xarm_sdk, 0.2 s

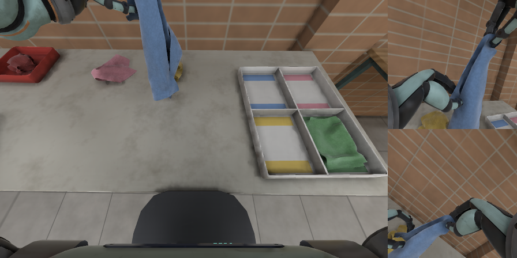R 546 85 447, 35 6 -94, 94 -8 34, 0, tips 12 38 102, 18 48 105, 4 46 104. L 558 134 323, 23 -86 -46, -96 -13 -24, 20, tips 13 -25 104, 18 -56 105, 3 -59 105. Base. Head 0 49. Camera 193 2 447, 46 0 -89, 0 -100 0
right.set_servo_cartesian([546.2, 84.7, 447.3, 160.0, -4.6, 87.0])
right.set_gripper_position(0)
right.move_thumb(12.5, 37.9, 102.2)
right.move_index(17.5, 47.9, 104.8)
right.move_middle(4.1, 46.0, 103.7)
left.set_servo_cartesian([558.2, 134.0, 323.3, -152.8, -59.0, -105.9])
left.set_gripper_position(213)
left.move_thumb(13.0, -24.6, 104.2)
left.move_index(17.6, -55.8, 105.1)
left.move_middle(3.4, -59.1, 105.1)
base.move(0.0, 0.0, 0.0)
head.move(0.0, 48.7)

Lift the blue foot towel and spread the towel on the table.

right.set_servo_cartesian([546.1, 84.7, 447.5, 160.0, -4.6, 87.0])
right.move_thumb(14.4, 49.6, 97.1)
right.move_index(16.8, 37.7, 100.3)
right.move_middle(3.4, 43.6, 102.2)
left.set_gripper_position(179)
left.move_thumb(12.9, -25.1, 104.2)
left.move_index(17.6, -54.1, 105.0)
left.move_middle(3.3, -56.8, 105.1)
base.move(0.0, 0.1, 0.0)
